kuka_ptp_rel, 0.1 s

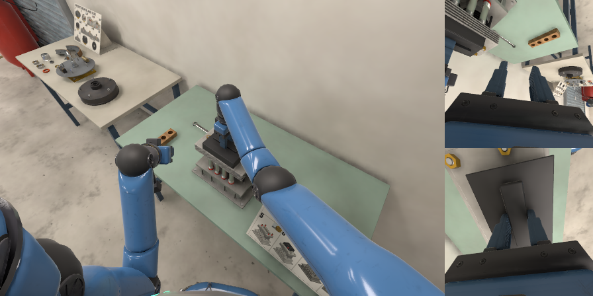R joints -28 53 48 0 -101 -32, 636 84 280, 0 0 -100, -87 50 0, 32. L joints 8 0 142 0 -100 0, 489 273 367, 66 9 -74, -15 99 0, 40. Torso joints 845. Base. Camera 105 12 924, 61 10 -79, 17 -99 0

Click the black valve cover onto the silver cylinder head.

R: GRIP(49.5)
